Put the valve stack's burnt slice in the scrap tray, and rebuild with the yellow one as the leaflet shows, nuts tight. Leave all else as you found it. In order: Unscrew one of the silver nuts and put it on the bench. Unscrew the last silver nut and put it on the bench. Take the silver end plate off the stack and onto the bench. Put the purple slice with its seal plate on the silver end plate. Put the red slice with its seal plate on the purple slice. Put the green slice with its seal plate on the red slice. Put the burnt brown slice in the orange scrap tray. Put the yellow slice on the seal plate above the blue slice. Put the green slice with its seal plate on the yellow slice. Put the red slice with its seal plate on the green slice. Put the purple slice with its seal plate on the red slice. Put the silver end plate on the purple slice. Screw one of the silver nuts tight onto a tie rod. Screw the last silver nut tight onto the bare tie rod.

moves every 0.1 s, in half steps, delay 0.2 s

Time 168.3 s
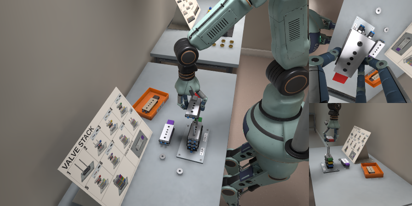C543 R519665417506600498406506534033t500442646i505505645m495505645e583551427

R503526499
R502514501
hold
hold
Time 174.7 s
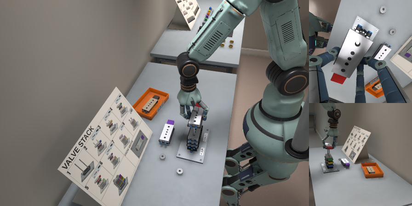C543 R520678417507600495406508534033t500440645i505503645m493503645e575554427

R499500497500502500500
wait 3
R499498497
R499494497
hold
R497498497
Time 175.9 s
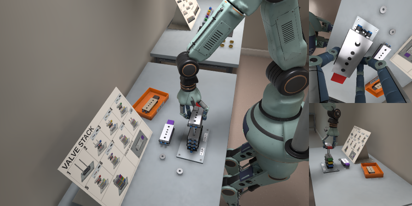C543 R520678417507600495406508534033t500440645i505503645m493503645e575554427

R499498497
hold
hold
hold
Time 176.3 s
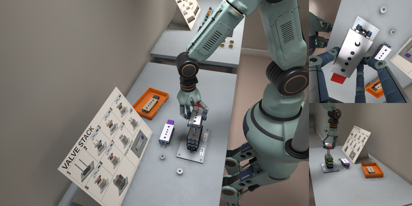C543 R520678417507600495407509535033t500439645i505503645m493503645e575554427

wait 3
R497496497
R497494497
hold
R499500497
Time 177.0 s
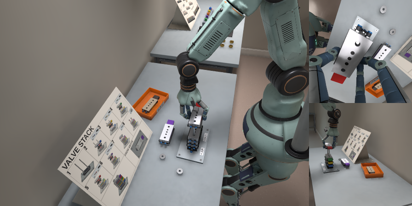C543 R520678417507600495406508534033t500439645i505503645m493503645e575554427

R499504497
R499508497i490482489
R499512497
R498500499500500500500
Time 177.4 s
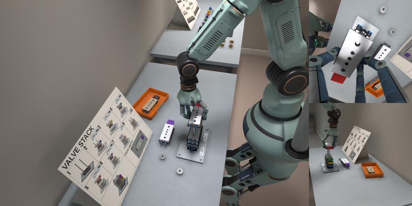C543 R520679417507600495406508534033t500439645i505503645m493503645e575554427

R499498497
hold
R499500497500502500500
hold
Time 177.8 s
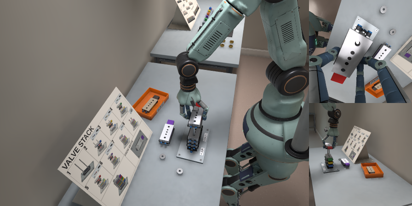C543 R520679417507600495406508534033t500439645i505503645m493503645e575554427

hold
R499498497
R501496498
R503496499499502502500
R502496501
R504496501501502503500
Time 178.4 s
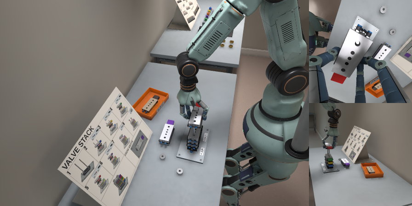C543 R520678417507600495406508534033t500439645i505503645m493503645e575554427

hold
R504498501
hold
hold
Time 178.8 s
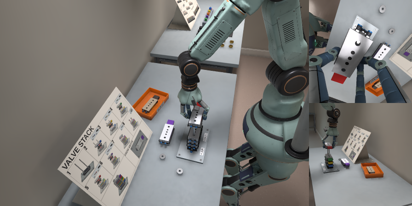C543 R520678417505600496407506535033t500440645i506503645m494503645e577553427

Ri489481487
hold
hold
R503500503
R502500505
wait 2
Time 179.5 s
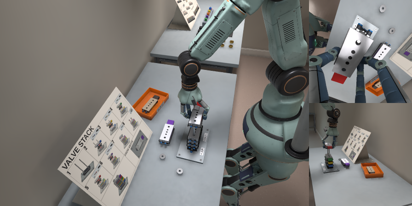C543 R520678417505600496407506536033t500439645i506503645m494503645e577553427

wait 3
R499500502
R500500500i488481487m514480485
R498498499
R498498499
R498500499
hold
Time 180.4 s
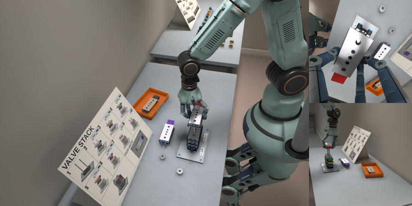C543 R520678417505600496407507536033t500439645i506503645m494503645e576553427

hold
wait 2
R500502500
R500506500
R500508500
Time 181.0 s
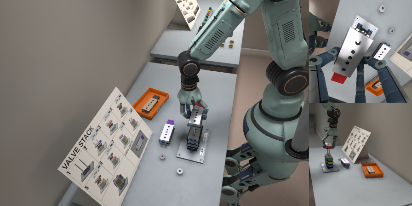C543 R520678417505600496407507535033t500439645i506503645m494503645e576553427

R500510500
R500510500
R500510500
R500506500
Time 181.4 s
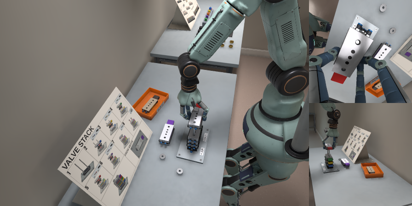C543 R520680417505600496407507535033t500439645i506503645m494503645e574554427

hold
R500500500
hold
hold
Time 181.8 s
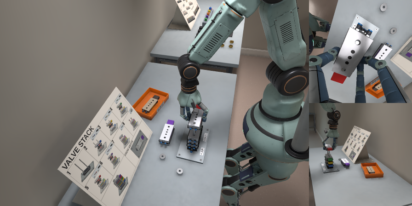C543 R520681417505600496407507535033t500439645i506503645m494503645e574554427

R500512500500500506500
R502524501500500513500
R502536501500500511500
R502546501
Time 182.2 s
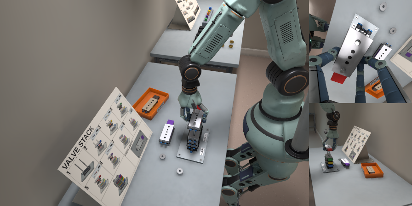C543 R520685417500600496407501535033t500439645i506503645m494503645e574554427

R500544500
R500534500
R500522500
R500514500
